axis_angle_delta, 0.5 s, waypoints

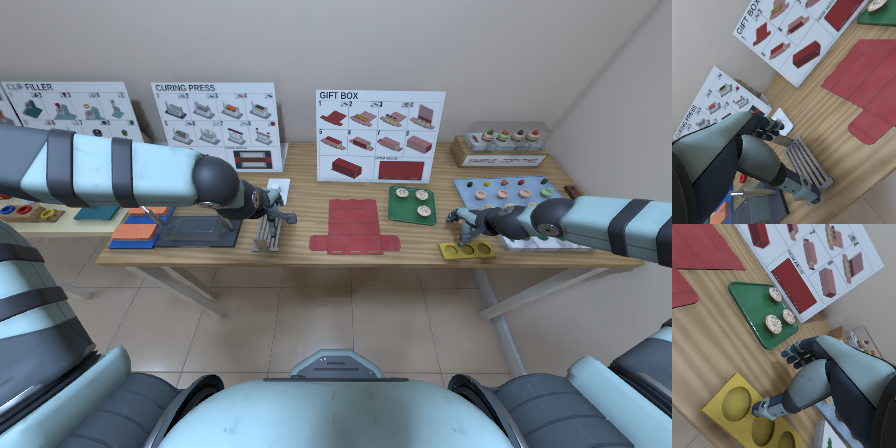R 490 -350 59, 0 0 -100, 100 7 0, 70, tips 13 -2 105, 18 81 105, 3 81 105, -10 81 102. L 471 151 151, 0 0 -100, -100 1 0, 81, tips 13 10 103, 18 -89 104, 3 -90 105, -11 -90 102. Base. Head 0 54. Camera 127 -1 606, 58 0 -81, 0 -100 0

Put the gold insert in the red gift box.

right position: -3.9 -4.9 0.2; rotation: 0.07 0.13 -0.99 0.5; gripper: 7.0; thumb: 0.0 0.0 0.0; middle: 0.0 0.0 0.0; ring: 0.0 0.0 0.0
left position: 0.0 0.0 0.0
